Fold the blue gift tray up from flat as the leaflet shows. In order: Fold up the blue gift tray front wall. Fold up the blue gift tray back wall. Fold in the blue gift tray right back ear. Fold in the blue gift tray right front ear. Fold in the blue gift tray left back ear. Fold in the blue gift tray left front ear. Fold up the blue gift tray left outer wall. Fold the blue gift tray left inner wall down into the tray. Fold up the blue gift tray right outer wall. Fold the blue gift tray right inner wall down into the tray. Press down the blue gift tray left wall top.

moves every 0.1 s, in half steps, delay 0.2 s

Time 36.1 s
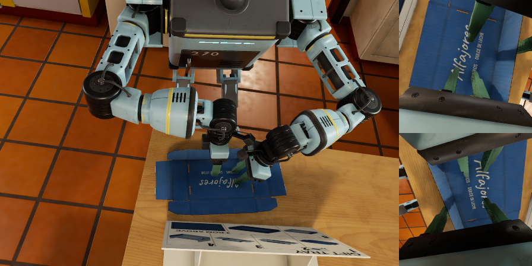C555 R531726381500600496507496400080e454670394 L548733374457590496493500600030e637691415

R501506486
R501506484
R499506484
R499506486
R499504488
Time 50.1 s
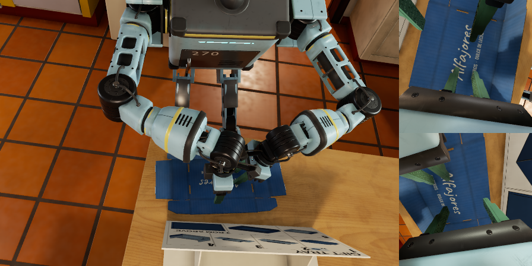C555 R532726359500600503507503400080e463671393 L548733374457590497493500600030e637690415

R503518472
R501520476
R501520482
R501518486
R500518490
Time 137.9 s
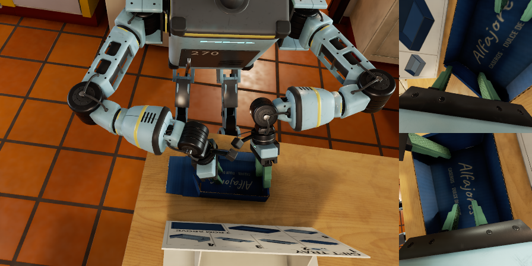C555 R536734372543590497496499400030e440688401 L568727368516583446490556582060e635668410

L504506498507486480500
L502508498505490484500
L502510496502494490500
L502512496
R500526502 L504514496
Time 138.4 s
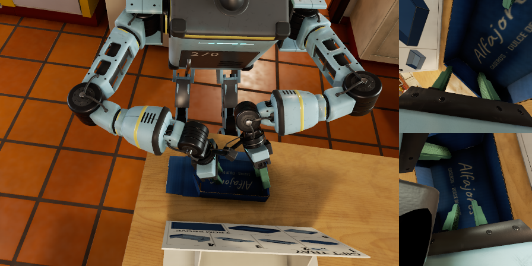C555 R536734372543590497496499400030e440689401 L568727368536580452489555583060e623666405

L504516496504500500500
L504518496
L502520496
L502524496
L502526496
L502528496
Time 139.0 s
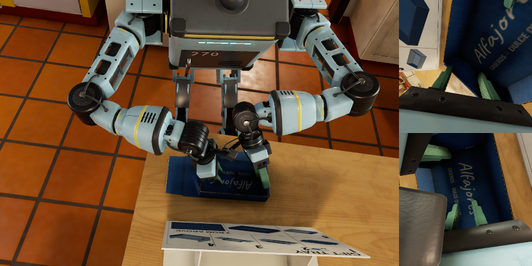C555 R536734372543590497496499400030e440689401 L568727368537579452489556582060e622666405

hold
hold
hold
L504524496
L504518496
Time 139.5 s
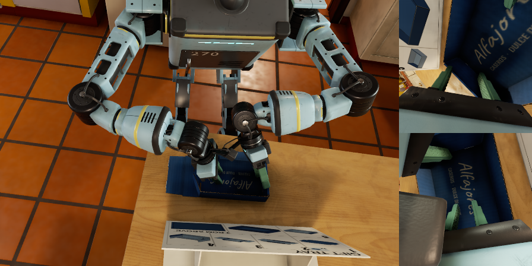C555 R536734372543590497496499400030e440689401 L568728368538578450490557582060e621667405

L502512496
L500508496508500502500
L500502496
L500498496
L500496498
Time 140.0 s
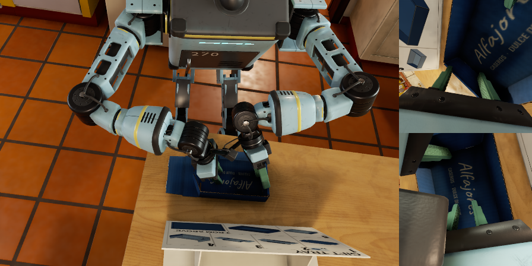C555 R536734372543590497496499400030e440689401 L568727368538579452489555583060e622666405

L500496498
L500498498
hold
hold
hold
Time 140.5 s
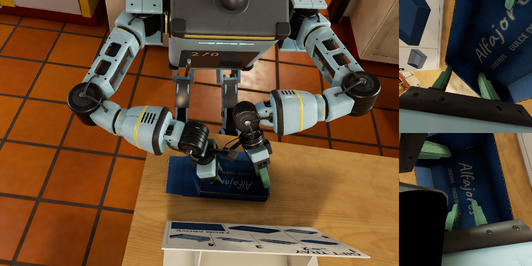C555 R536734372543590498496499400030e440689401 L568726368537580453489554584060e622666405

hold
L498500498
L494498500
L492496500
L494498498
L496498498
L496500498
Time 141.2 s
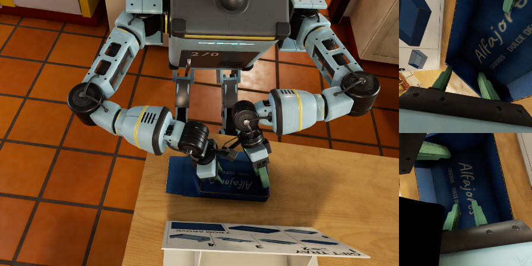C555 R536734372543590498496499400030e440689401 L567725368537580453489554584060e621665405

hold
L500502498
hold
L500502498500500500503
L498502498502502502500
L498502500504502506496
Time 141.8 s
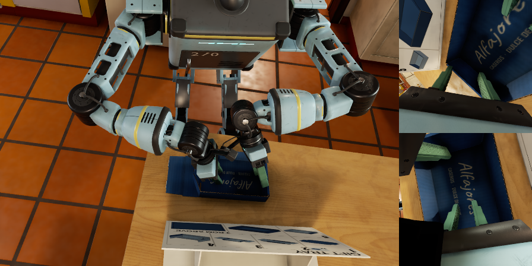C555 R536734372543590498496499400030e440689401 L566725368537580453489554584060e621665404

L496504500508504510500
L492504502511508515496e524498507
L490504502515510521500
L488504501515512523496
R500524502 L490506504517512525500
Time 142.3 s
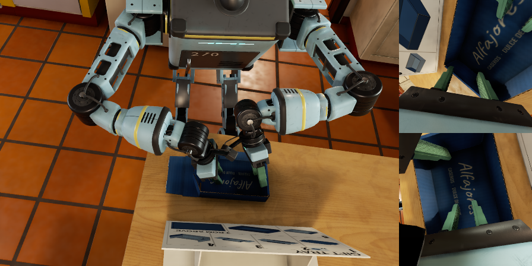C555 R536734372543590498496499400030e440689401 L565725368529585456488549587055e624666405

L490508506519512525497
L490508506519512527500
L490506504519512527500
L490506502517512525500
L490508502515510523496
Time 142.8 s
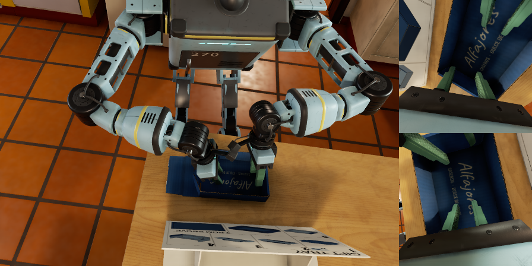C555 R536734372543590498496499400030e440689401 L562726370504595468489532594048e633669409

L492510504515510521500
L492510504515510519496
L492512504515510521500e516514511
L490514502515510521496
L490514502515510521500
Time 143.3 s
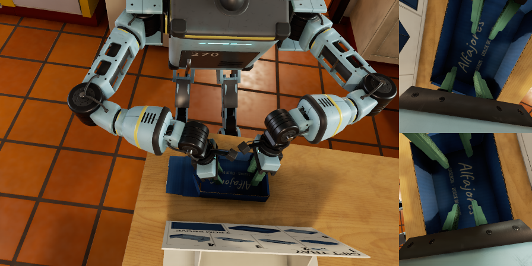C555 R536734372543590498496499400030e440689401 L560728371482597483494516598040e639674413

L492516504513510521500
L494514502511508519500
L494512502509506514496
L494508502508506510500
L498504500506504506500
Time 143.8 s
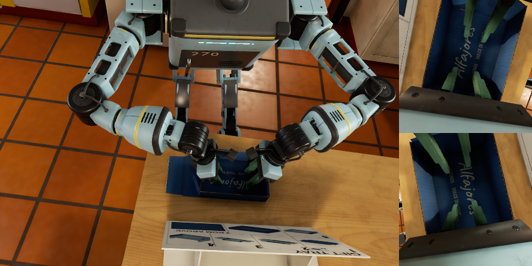C555 R536734372543590498496499400030e440689401 L557731372463593497501504600036e642680415

hold
hold
L500502498
L500502498500500500503
L500504498
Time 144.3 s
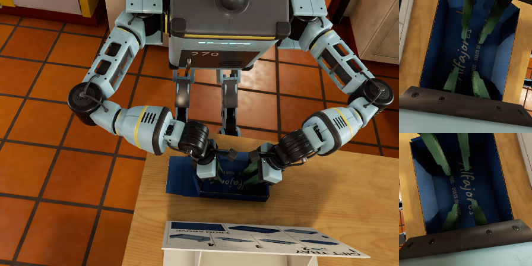C555 R536734372543590498496499400030e440689401 L557732373458591502503500600032e643682416

L500508498500500500496
L500512498
L500514498
L500516498
L500520498
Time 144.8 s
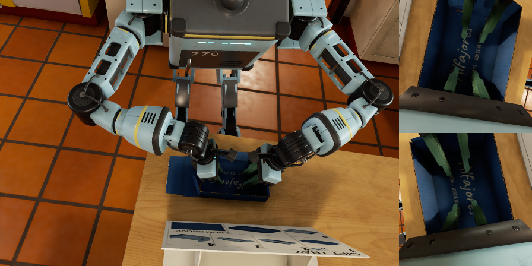C555 R536734372543590498496499400030e440689401 L557733373458591501503500600031e643683416

L500522498502500500500
L500524498
hold
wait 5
R498506500
R498506502504502504500
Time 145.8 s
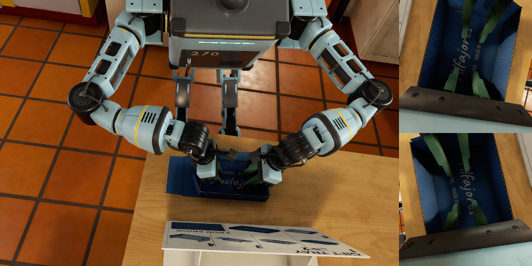C555 R536734372543590497496499400030e440689401 L557733373457590502503500600031e643683416

R498494502504504506500
R498480502506506506500
R494468498506510506500
R488466497508514506500
R482464497510522508500
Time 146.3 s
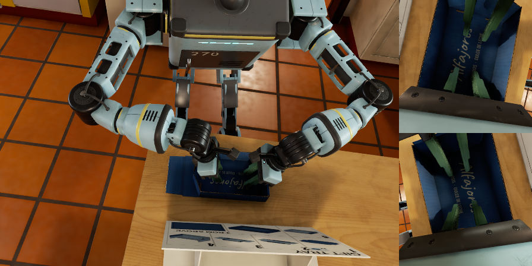C555 R536731373539592499493502400030e441687400 L557733373457590502503500600031e643683416

R476464497511528513500
R474470497511530513500
R472478499511530513506
R468486499511532513500
R468492497510530510507e490480502
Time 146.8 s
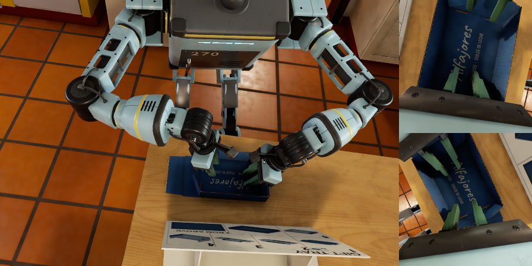C555 R530722373530595499470509405030e441681399 L557733373457590502504500600031e643683416

R466494498508530510500
R466494498507532512506
R464496498509532512500
R466498498508532510507
R470498501506532508500
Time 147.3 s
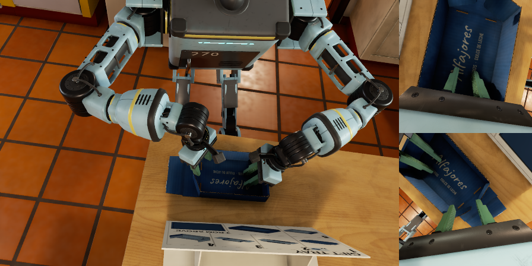C555 R521719373519598499442511419048e439676399 L557733373457590502504500600031e643683416

R474500501506532508513
R478502499506534508500
R482504497506536508514
R484504497506536508500
R484504499504538508514e496490502
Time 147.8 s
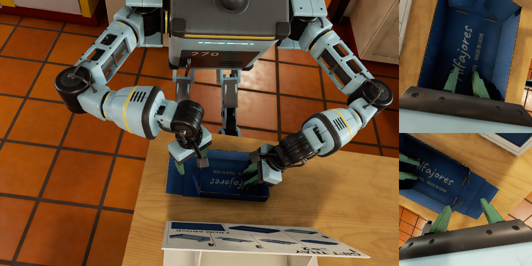C555 R513718374511599500420509441076e436674400 L557733373457590502504500600031e643683416

R486506499504536508500
R488508497504534506514
R492512498502530506500
R494512498502526504500
R496514498502522502500
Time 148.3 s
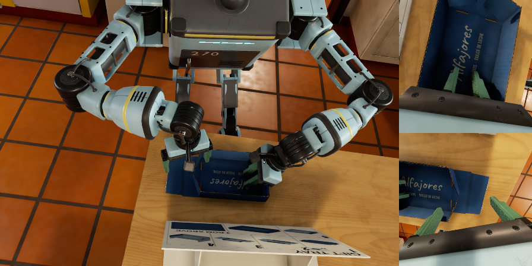C555 R509720374504600500404504472110e435673400 L557733373457590502504500600031e643683416

R496518498502520502500
R498526498502516502500
R500532498502516502500
R500534498500514502500
R500534498500514500500
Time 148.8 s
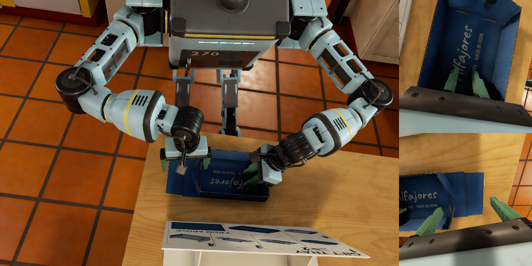C555 R508724374502600501400502490110e436675401 L557733373457590502504500600031e643683416

R500530498500512500500
R498526498500510500500e498504500
R500520498500506500500
R500514496500504500500
hold
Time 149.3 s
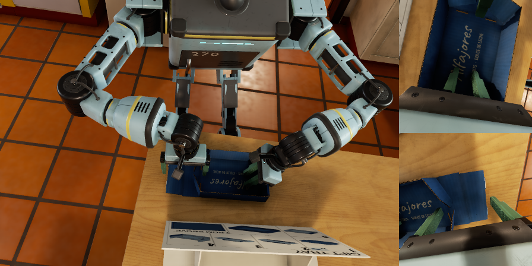C555 R508732374501600501400501502110e436678401 L557733373457590502504500600031e643683416

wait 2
R500502498
hold
R500504496
hold
R500502496
hold
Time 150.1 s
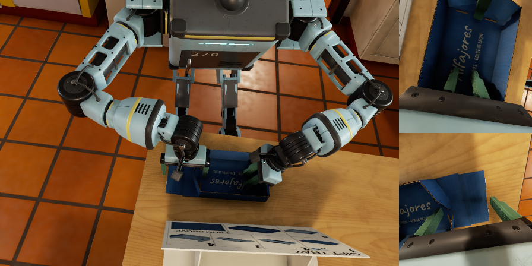C555 R508733374501600500400501503110e436679401 L557733373457590502504500600031e643684416

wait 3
R500504498
hold
R500506498
hold
R500504496
R500504496
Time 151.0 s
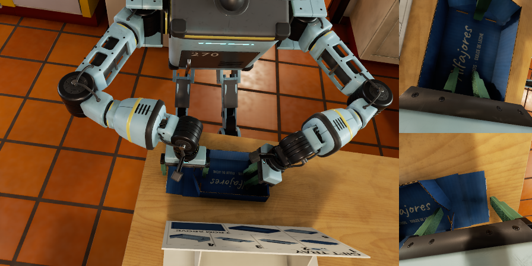C555 R509734374501600500400501503110e436679401 L557733373457590502504500600031e643684416

hold
R500504498
R500504498
R500504498
hold
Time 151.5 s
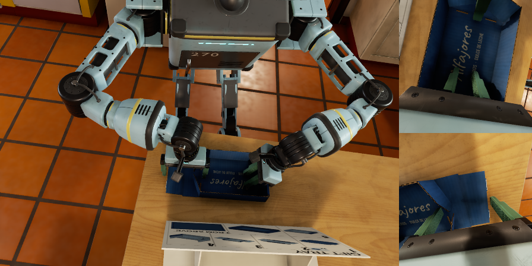C555 R509734374501600500400501503110e436680401 L557733373457590502504500600031e643684416

hold
hold
R502504498
R502506498498500498500
R502506496
R500506496
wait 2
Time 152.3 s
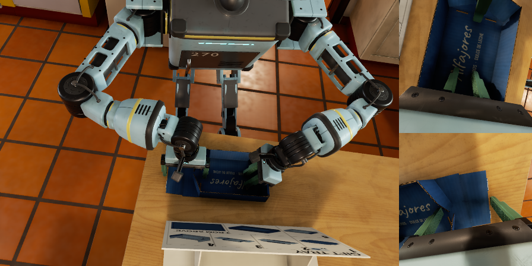C555 R509735374502600499400502503110e436680401 L557733373457590502504500600031e643684416

R500504498
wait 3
R502504496
R504504496
hold
R506504496
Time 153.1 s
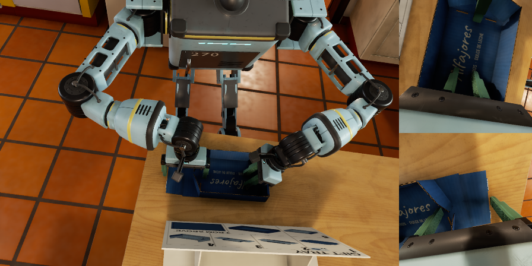C555 R509735374501600500400501503110e436680401 L557733373457590502504500600031e643684416

hold
R506504496
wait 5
R506504496
R506502498
R506498498
R506494498
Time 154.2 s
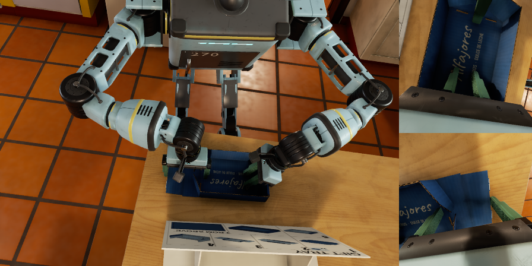C555 R510735374501600500400501503110e437680400 L557733373457590502504500600031e643684416

R508490498
R508486498
R508486496
R508490496
hold
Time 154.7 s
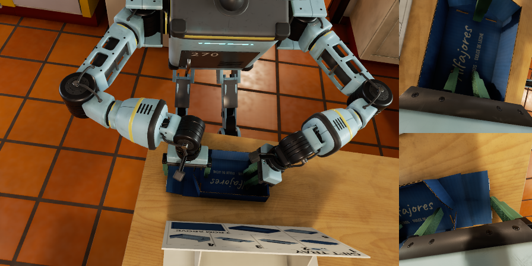C555 R510733374501600500400501503110e437679400 L557733373457590502504500600031e643684416

hold
hold
R510492498
R512484499
R512480499
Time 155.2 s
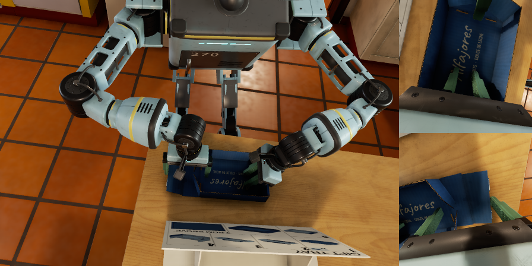C555 R510732373501600500400501503110e437679400 L557733372457590502504500600031e643684416

R512482499
R512482499500500496500
R512482499500500492500
R512480499501500488500
R514478497501500486500e488492505
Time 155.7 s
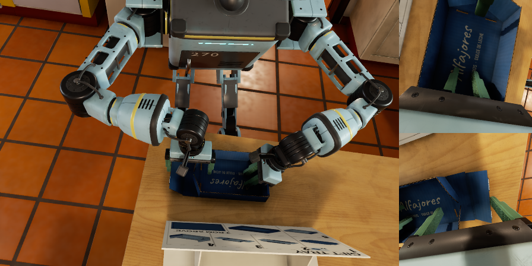C555 R512726374502600499400502503110e438677399 L557733372457590502504500600031e643684416

R514476497499500480500
R512474497499500472500
R508478498499500468500
R506478498499500468500
R506478498499500468500
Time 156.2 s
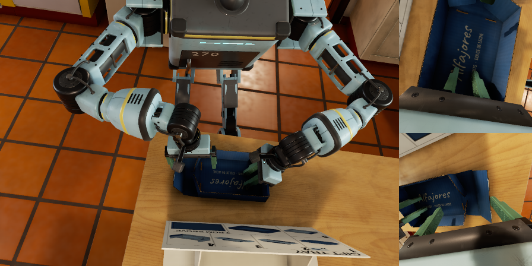C555 R515720373520598499402520503110e434676401 L557733372457590502504500600031e643683416

R506476498498500466500
R504478498497500468500
R502478496499500470500
R504480496501500476500
R508484496499500482500
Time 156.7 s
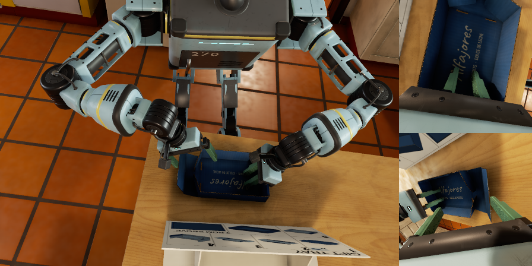C555 R516713374548588498412548503110e423681408 L557733372457590502504500600031e643683416

R506492496498500490500
R500498496500500496500
hold
R500502498
R500504498
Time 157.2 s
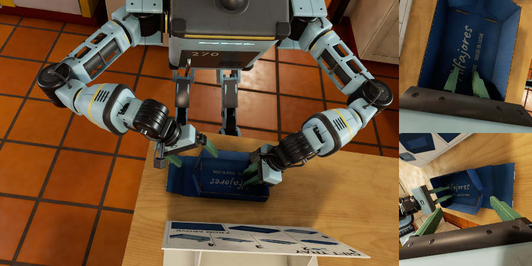C555 R517710373558582498418558502110e420683411 L557733372457590502504500600031e643683416

R492508498e494494506
R480512497502500500500
R470518497
R466526496
R468526499
R474526501500500502500 L500524500
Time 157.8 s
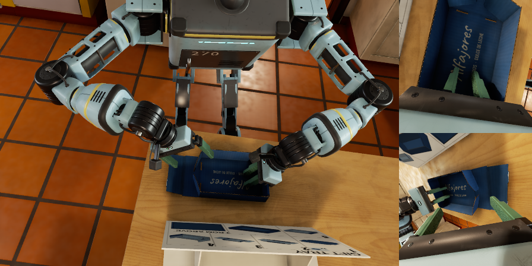C555 R514712373558582498418558503110e417683414 L557733372457590502504500600031e643683416

R482528501
R488530499
R492532498
R494532496
R496528496
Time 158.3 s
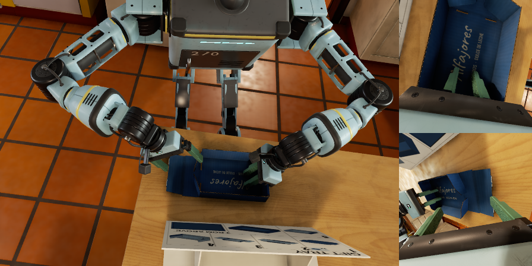C555 R507719374557582498418557503110e413685418 L557733372457590502504500600031e643683416

R500522496
R502512496
R504506498
R504504498
R504502496
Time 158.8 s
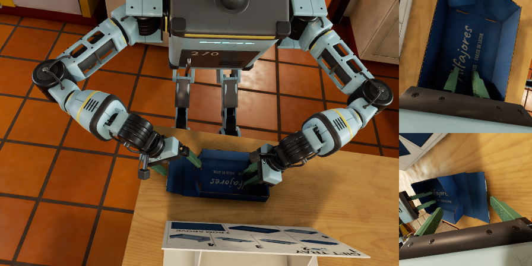C555 R507725373557582498418557503110e413688419 L557733372457590502504500600031e643683416

R504498496
R506496498
R506492498
R506490496
R506490496
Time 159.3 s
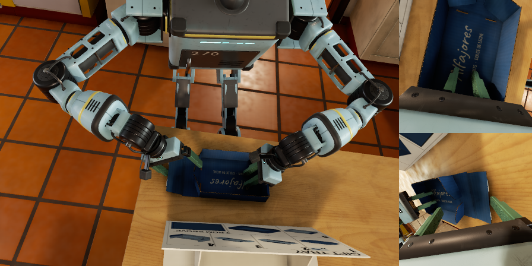C555 R508725373557582498418557503110e414688418 L557733372457590502504500600031e643683416

R508492496
R510494496
R512496497
R514498497
R516500497
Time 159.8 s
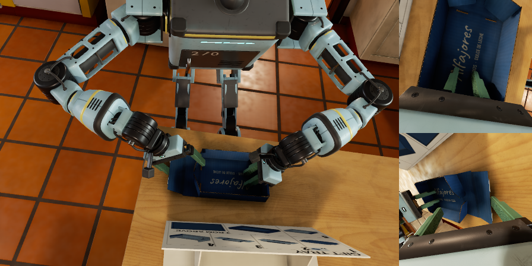C555 R510723373557582498418557503110e415687417 L557733372457590502504500600031e643683416

R518500497
R518502497
R518504497e511496488
R518508497
R518508497
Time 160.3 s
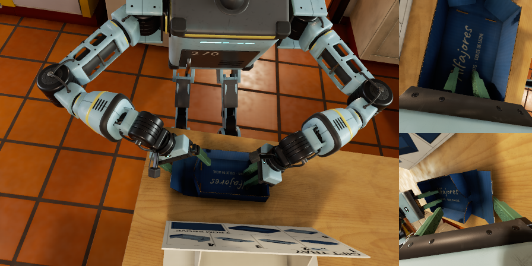C555 R514722373557582498418557503110e418688414 L557733372457590502504500600031e643683416

R514506497
R508504498
R504502498
hold
hold
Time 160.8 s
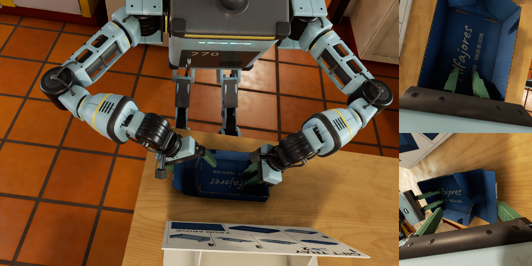C555 R518723373557582498418557503110e420688412 L557733372457590502504500600031e643683416

hold
R500500498
R502496498500498500500
R502492498
R504492496
R504492496
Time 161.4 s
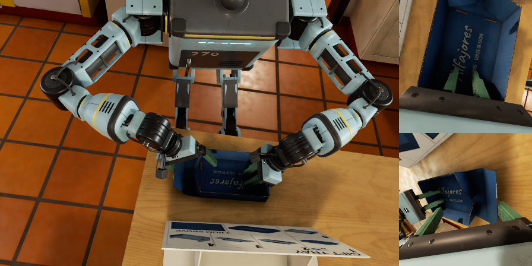C555 R518722373557582499418557502110e420688412 L557733372457590502504500600031e643683416

R506490496
R506490498
R508488498
R508488498
R510488498
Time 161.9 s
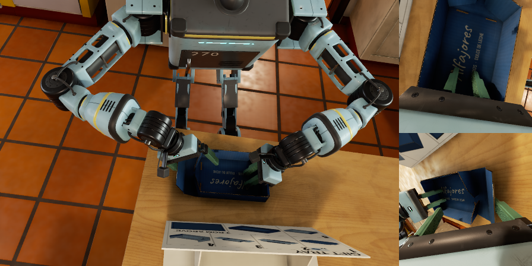C555 R519720373557582499418557502110e421687411 L557733372457590502504500600031e643683416

R510490498
R512490499 L500524500
R512490497
R510492496
L500524500
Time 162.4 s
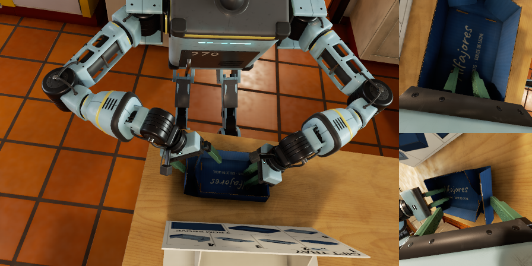C555 R521717373557582498418557502110e423686410 L557733372457590502504500600031e643683416

hold
hold
R500504498498502502500
R496506498496506504497
R492510498492508506500
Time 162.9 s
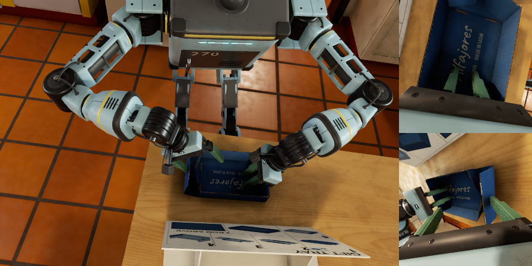C555 R522716373557582498418557502110e424685409 L557733372457590502504500600031e643683416

R488514497490508510491
R486516495485510513500
R484518497481512517487
R482520497479512519500
R482520497477512519486
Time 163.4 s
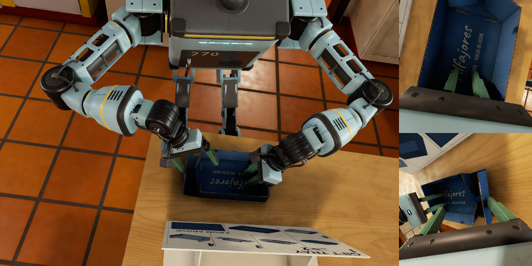C555 R519719373548586485413549503091e422684410 L557733372457590502504500600031e643683416

R482518495477512519500
R480516495477510519486
R480514495477508519500e504492496
R478514495479508519487
R482510495481506515500
